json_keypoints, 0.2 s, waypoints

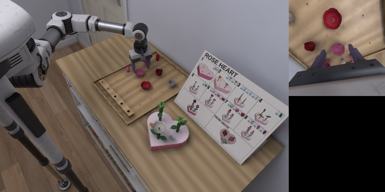R 721 -157 80, 0 0 -100, -82 58 0, 72. Base. Camera 3 -637 858, 55 35 -76, 54 -84 0
{"arm": {"points": [720.7, -156.7, 200.2, 758.0, -183.3, 80.2, 683.1, -130.4, 80.2]}, "base": [0.0, 0.0, 0.000]}

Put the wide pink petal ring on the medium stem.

{"arm": {"points": [733.7, -138.5, 189.2, 771.8, -164.8, 69.3, 696.1, -112.8, 69.0]}, "base": [-0.7, -0.4, 0.000]}
